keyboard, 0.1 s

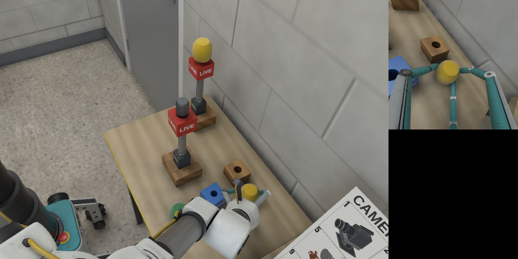R 203 835 431, 38 67 64, 86 0 -51, 50, tips 0 -48 202, 20 11 200, -20 12 200. Camera 864, 3 77 63, 100 -3 0

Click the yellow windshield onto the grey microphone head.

> x15
